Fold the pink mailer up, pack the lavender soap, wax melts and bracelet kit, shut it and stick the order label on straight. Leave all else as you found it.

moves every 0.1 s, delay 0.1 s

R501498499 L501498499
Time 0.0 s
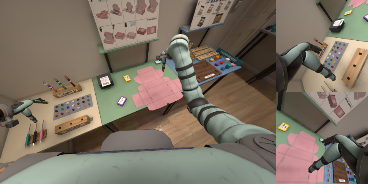C557 R537599368500600501497499600081t513490603i518589604m503589605e570599296 L374611296500600499504499400081t513510603i518411604m503411605e380584202

B499497501
B497490505
B494480509
B490470513
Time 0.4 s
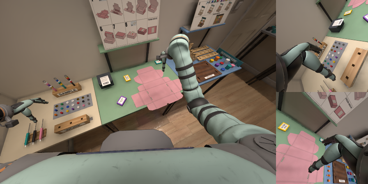C557 R539598368501600500497500600081t513490603i518589604m503589605e572599295 L375612295501600499504499400081t513510603i518411604m503411605e381584202

B487461517
B486453520
B484447523
B482442526
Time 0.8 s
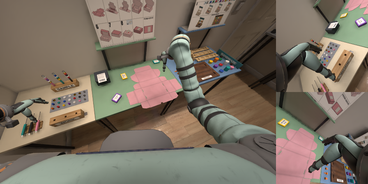C557 R538598368500600500497500600081t513490603i518589604m503589605e568599296 L374611295500600499504499400081t513510603i518411604m503411605e377584204

B482438527
B481436528
B481437528
B482439527
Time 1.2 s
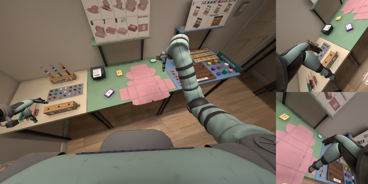C557 R537598369500600500497500600081t513490603i518589604m503589605e567599297 L374611296500600499504499400081t513510603i518411604m503411605e376584205

B482442525
B484447523
B486454521
B488462517
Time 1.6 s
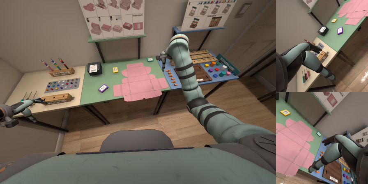C557 R537598369500600501497499600081t513490603i518589604m503589605e567599297 L373610296500600499504499400081t513510603i518411604m503411605e376584204

B491471513
B494480509
B497490504
hold
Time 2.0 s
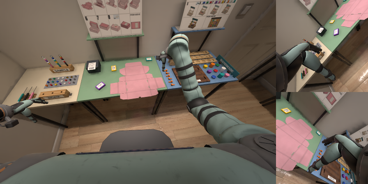C557 R537598369500600501497499600081t513490603i518589604m503589605e568599297 L373610296500600499504499400081t513510603i518411604m503411605e378584202

hold
R498499500
hold
hold
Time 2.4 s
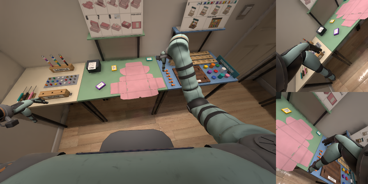C557 R538599368500600500497500600081t513490603i518589604m503589605e571599296 L374611295500600499504499400081t513510603i518411604m503411605e381584202

hold
R502501499 L502501499e497496498
R500507500e495511500 L500507499e493491496
R499515500e492520500 L500514499e491493495
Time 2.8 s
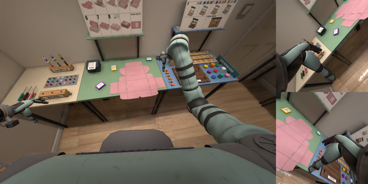C557 R537599368500600500497500600081t513490603i518589604m503589605e569600296 L374611295500600499504499400081t513510603i518411604m503411605e378580201

R500520499e492526500 L500519500e492498497
R501525499e493529499 L501524500500500500500e494503498
R502525500e493528499 L501524499e496506499
R502521499e492526501 L502520499e497508499
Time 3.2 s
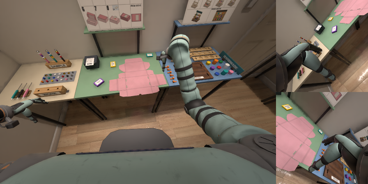C558 R538600366500600500496500600081t513490603i518589604m503589605e567602292 L374613293500600498504498400081t513510603i518411604m503411605e376571197

R501520499500500500500e492525501 L501519499e498509500
R500518499e492524502 L501518499e499510500
R501516499e491523503 L501516499e499510500
R502518499e491524502 L501517499e499510500
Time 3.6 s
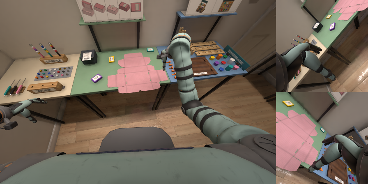C560 R538600362500600500496500600081t513490603i518589604m503589605e564602289 L374612289500600499504499400081t513510603i518411604m503411605e376565193

R501519499e489525502 L501518499e499510501
R501518499e487526502 L501518499e500510501
R501518499e483526502 L501518499e500509501
R501514499e478525503 L501515499e500507501
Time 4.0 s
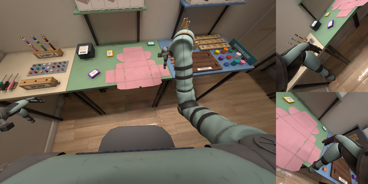C562 R538599358500600500496500600081t513490603i518589604m503589605e558605286 L374611285500600499504499400081t513510603i518411604m503411605e376560189

R501508498e474520504 L501509498e500504500
R501501498e478509502 Le500499500
Re489501499 L501498499
hold
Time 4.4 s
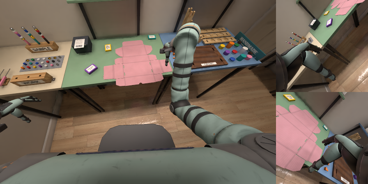C563 R538595355500600500496500600081t513490603i518589604m503589605e549605284 L374607282500600499504499400081t513510603i518411604m503411605e376555186

hold
hold
B500499501
B503490508
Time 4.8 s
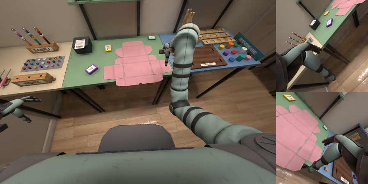C563 R538595355500600500496500600081t513490603i518589604m503589605e549605284 L374608282500600499504499400081t513510603i518411604m503411605e376555187

B507477521
B510466531
B511464532
B508472524
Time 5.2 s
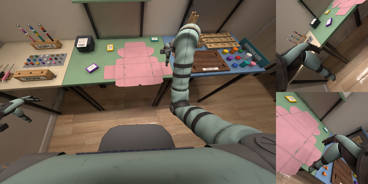C563 R538596355499600500497500600081t513490603i518589604m503589605e547605283 L374607282499600499504499400081t513510603i518411604m503411605e372555187

B504487511
hold
hold
hold
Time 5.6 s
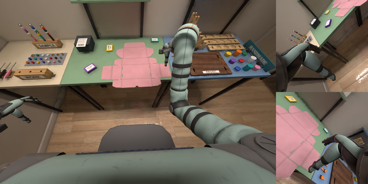C563 R538595355500600500496500600081t513490603i518589604m503589605e550605284 L374608282500600499504499400081t513510603i518411604m503411605e377555187

hold
hold
hold
hold
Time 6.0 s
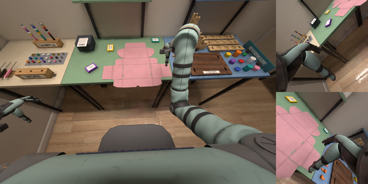C563 R538596355500600500496500600081t513490603i518589604m503589605e549605284 L374607282500600499504499400081t513510603i518411604m503411605e375555187

hold
hold
R505503498502496501500t500502501i500498501m500497500e517504497 L517499514501504500500t500498501i500502501m500503500
R509508497503491501500t500508501i500492501m500492500e534507494 L534501530503507500500t500492501i500508501m500508500
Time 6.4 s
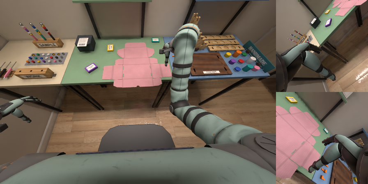C563 R539596355500600502492498600081t513491604i518588605m503588605e553606284 L379608287500600500500500400081t513509604i518412605m503412605e375555190

R510512497503489501500t500511501i500489501m500488500e539507492 L539502535503508500500t500489501i500511501m500512500
R509512497503489502500t500512500i500488500m500488500e538506490 L538502534503508499500t500488500i500512500m500512500
R508510496504489502500t500512500i500489500m500488500e530505488 L538502534503508499500t500488500i500511500m500512500
R508510495504489502500t500512500i500489500m500488500e522505487 L539501535503509499500t500488500i500511500m500512500
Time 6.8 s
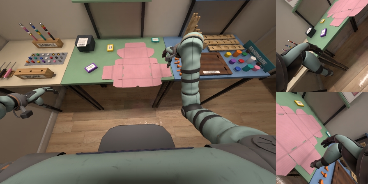C563 R541601354498600507478493597058t513504604i518574605m503575605e567608279 L393610300501600503489503401058t513496604i518426605m503425605e367558206

R509511497503490502500t500514500i500488500m500488500 L540499536504509499500t500486500i500512500m500512500e491509550
R510512498503490502500t500513500i500489500m500488500 L541498537504508499500t500487500i500511500m500512500e496517551
R510512499504489502500t500511500i500488500m500488500 L541497537504508499500t500489500i500512500m500512500e501522551
R510512501504489501500t500510500i500487500m500488500 L541497537504508499500t500490500i500513500m500512500e505526549
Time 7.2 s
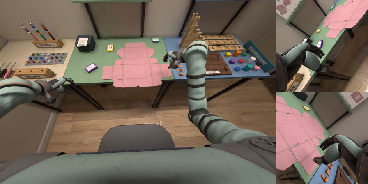C563 R546607354494599512461487591026t513520605i518559606m503558605e574610273 L413610319502600508476508403026t513480605i518441606m503442605e365564229

R508512503503489501500t500510500i500487500m500488500 L539498536503509498500t500490500i500513500m500512500e511530548
R506512506503490502500t500510500i500493500m500494500 L538499537503509499500t500490500i500507500m500506500
R505512511503490502500t500503500i500495500m500495500 L540501536504509499500t500497500i500505500m500505500
R505512515503491501500t500503500m500499500 L541502536504509499500t500497500m500501500
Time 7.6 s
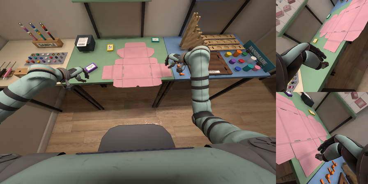C563 R548613358490598515447482583008t513528605i518549606m503549606e578610271 L430611335505599512463513408008t513472605i518451606m503450606e371576249

R503511517502493501500t500505498i500495498m500496499 L537502536504509499500t500495498i500505498m500504499
R501511518502494501500t500502500i500499500m500499500 L532503537503509499500t500498500i500501500m500501500
R499510518502495501500t500501500i500501500m500499500 L522508541503509498500t500499500i500499500m500501500
R498509519501496501500 L513513545503509498500
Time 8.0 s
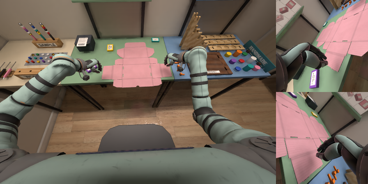C563 R548619366487598516440480577004t513531604i518547606m503548605e577608275 L441614353508599514451517414004t513469604i518453606m503452605e382583266

R498508520501496501500i500501500 L505516547503509499500i500499500
R499507519501496500500 L499516543503509499500
R500504511501498500500 L498509526503505499500
R501500502
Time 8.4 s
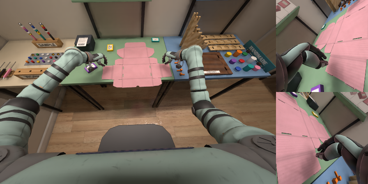C563 R547622373486598516437479575005t513530605i518548605m503548605e576604280 L442620368511598516443520420005t513470604i518452605m503452605e391584276

L500498499501500500500
hold
hold
R500499500
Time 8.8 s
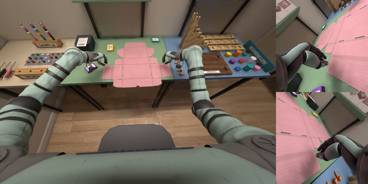C563 R547622373486598516437478575005t513530605i518548605m503548605e576605281 L442620368511598517443520420005t513470604i518452605m503452605e391584277

hold
hold
R500497499 L501497498
hold
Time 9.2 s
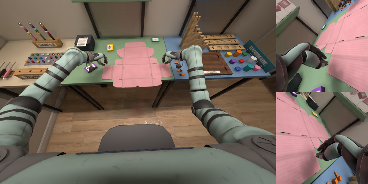C563 R547621373486598516437478575005t513530605i518548605m503548605e576605281 L442620368511598517443520420005t513470605i518452605m503452605e391584277

hold
hold
R501501506502509501500 L502506506502491499500
R502503514504518501500 L503513513504482499500e518519500
R502504516504520502500 L503511515504479499500e523522501
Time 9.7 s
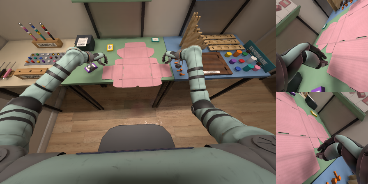C563 R548622375487597519444477580005t513530605i518548605m503548605e574606280 L442622370510598519451522416005t513470605i518452605m503452605e394588277

R502505515504521502500 L502506515504479498500
R502505515505521501500 L501506515505479499500
R502505516505521501500e490501501 L501506515505479500500
R502509514504520502500e498499502 L501509513505479499500
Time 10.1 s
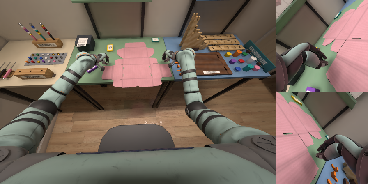C563 R549625383492596528472471591005t513530605i518548605m503548605e568607280 L443626378505596527480528406005t513470605i518452605m503452605e405596278

R502512510504518501500e499500501 L502512509504481499500
R501513505504513500500e500501499 L501514504503486500500
R500511500503508500500 L499513499503491501500
R500506494 L500507493
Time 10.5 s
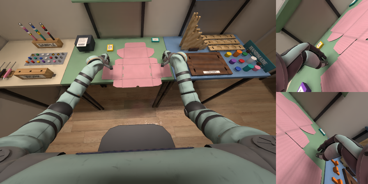C563 R550631387498594534494466594005t513530605i518548605m503548605e567608279 L443631381500595533503533406003t513468604i518452605m503452605e414602276

R500501490 L499506489
R498500485 L497504485
R495500480e505508485 L495503479t499510503
R494499474e510509481 L494502473t499513504
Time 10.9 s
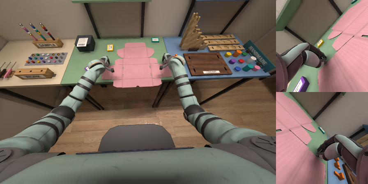C563 R549632383498594535495465594002t513533604i518548605m503548605e568611273 L442633376499594534504534406000t514461601i518451606m503452605e412606271

R495499470t500497501e507510478 L494502470t498515505
R495499471t500497501 L494502472t498516505
R495499475t500496501 L495502476t498517505
R496499486 L497503485t498518504
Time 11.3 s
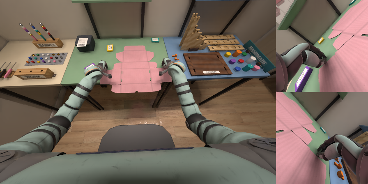C563 R546632370498594535495465593004t513532604i518548605m503548605e569616264 L440632364499594534505534406000t514463603i518452606m503452605e408609261

Lt498518503
L499504499t497519503
R500500499 Lt497520503
R500500499 Lt497521503
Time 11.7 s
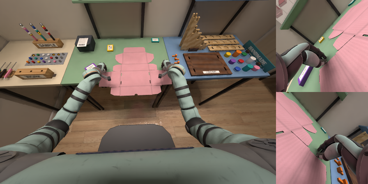C563 R546632369498594535495465594004t513531604i518548605m503548605e569616263 L440632363499594534505534406000t514464603i518452606m503452605e408610261

R499497499t500494501i500503500m500503500 L500501499t497524503i500498500m500497500
R496484493501501500500t500487501i500508500m500508500e506499500 L503485501499503501500t497532502i500492500m500492500
R491471483503502500500t500481500i500513500m500514500e505501495 L507470503498507502500t498537499i500487500m500487500
R487476467504502500500t500483499i500517500m500516500e503506480 L512473504497511502500t500522498i500487500m500487500
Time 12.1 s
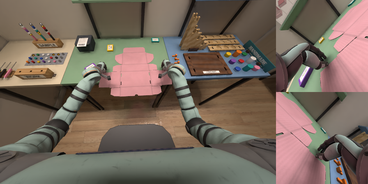C563 R545627366499593536496464593016t513524605i518552605m503553605e570616261 L441628363499594533501533406026t511486606i518448606m503448605e407607263

R483488454504503500500t500490499m500513500e503509467 L516487503497515503500t501498499
R480493449505504500500e504508464 L518495503497517503500t501488500
R478494449505503500500e500507463 L518498504497517503500t501487500
R478494450505503501500e500505464 L518499505496518503500t501492500
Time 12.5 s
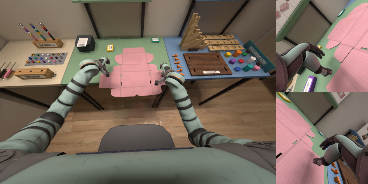C563 R537622347501590543501457590044t512511604i518567605m503567605e571620246 L448623365501596529478528407041t512491605i518437606m503437605e403601271

R479496451505503501500e498504462 L518498506496518503500
R478501452507502500500e496502458 L518497504497517502500
R476507454510501500500e498499456 L518497502497517502500
R475515460514498500500e506495460 L518497503496517503500
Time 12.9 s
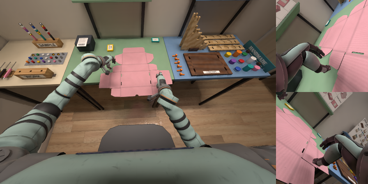C563 R527621327502585552504448585045t512511604i518568605m503568605e571621227 L456623367504597523453522414036t513485605i518437606m503437605e402594278

R475523468516496500500e511493470 L519497504496517503500
R474527480516494500500 L519498504497517503500
R474526492514494500500 L519498504497517503500
R480515509508496500500 L519498503496517503500
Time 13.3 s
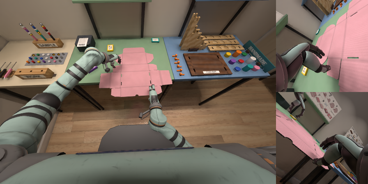C563 R516631316499571570500430571045t512511604i518568605m503568605e572619220 L464623370504598517432515429036t513485605i518437606m503436605e406588287

R488503522503498500500 L518498503496517503500
R495499516 L518498504497517503500
L518497504497517503500
R500498499 L519498503497517503500
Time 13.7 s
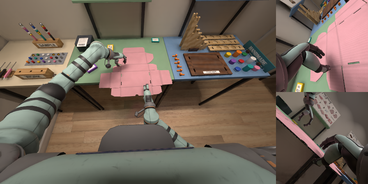C563 R511633323498567574498426567045t512511604i518568605m503568605e570621225 L472623371503599511415508449036t513485605i518437606m503436605e414582294

L520499503497517503500
L519504504497517503500
L517510504497515503500
L510516502498509502500
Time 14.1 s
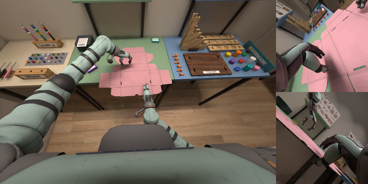C563 R511633323498568574498426567045t512510604i518568605m503568605e569621225 L481626374500600504403501475036t513485605i518437606m503436605e429577302

L503520500
L499519499
L499514499
L498512499
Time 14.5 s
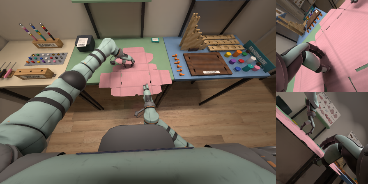C563 R511633323497567574498426567045t512511604i518568605m503568605e569621226 L482632374500600504403501477036t513485604i518437606m503436605e435577303

hold
L498512500500500500500
hold
Li500499500
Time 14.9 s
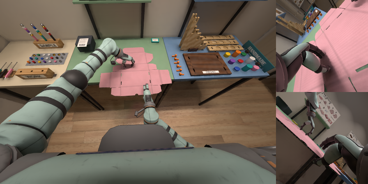C563 R511633324497567574498426567045t512511604i518568605m503568605e569621227 L482632375499600505403500477037t513486604i518437605m503436605e435577304

Lt500498500
R500500502
L498511499
hold
R499499502 Li501499501
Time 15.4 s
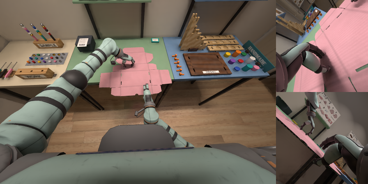C563 R511633324497567574498426567045t512511604i518568605m503568605e569621227 L482632375499600505403500477037t513486604i518437605m503436605e435577304

Lt500498501
hold
R501497501500499500500
R502492502500498500500 Lt500498501
R502486502499498500500
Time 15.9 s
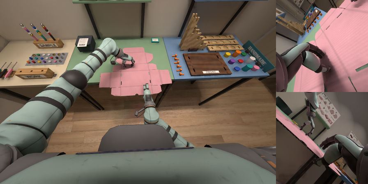C563 R511632324496567574497426567045t513510604i518568605m503568605e570621227 L482632375499600505403500477036t513485605i518436605m503436605e435577304

R500480502497499500500t500501500
R499472505495500500500e496502508 Lt500498500
R498464510494500500500e497502521
R498460515494500500500e498502535
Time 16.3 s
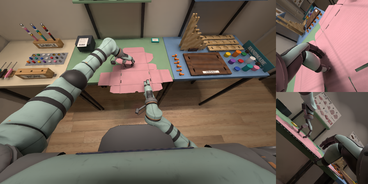C563 R511620326496572569496430572045t513510604i518568605m503568605e570621232 L482631375499600505403500477036t513485605i518436605m503436605e435577304

R499458519493500499500e494500544 Li500499500
R499457523492500499500t500503501e490497551
R498459527492500500500e489493557
R498465527493500500500e490489556
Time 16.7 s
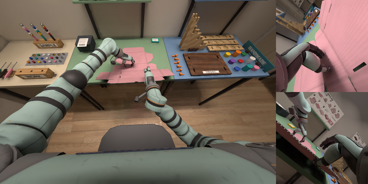C563 R511602335496579561496439579046t512509605i518568605m503568605e566620254 L482631375499600505403500477036t513485605i518436605m503436605e435577304

R499472526494500499500e493486549
R500485514t501504500e501489528
R501505493501500500500e510500496
R502522479505500501500t500504499e518508472
